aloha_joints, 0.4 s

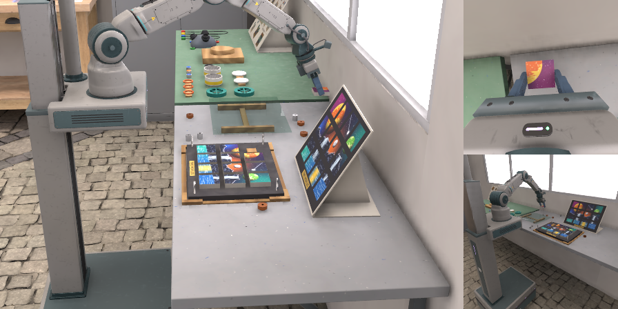R joints -15 61 -5 64 -5 31 21, 794 140 83, 41 -2 -91, -6 -100 0, 55. Torso joints 610. Base. Camera 228 -2016 822, 10 90 -41, 99 -11 0
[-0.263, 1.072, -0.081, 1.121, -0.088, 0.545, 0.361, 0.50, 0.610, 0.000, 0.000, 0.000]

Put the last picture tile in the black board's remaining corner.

[-0.446, 0.949, -0.412, 1.395, -0.017, 0.593, 0.985, 0.41, 0.611, 0.000, 0.000, 0.000]
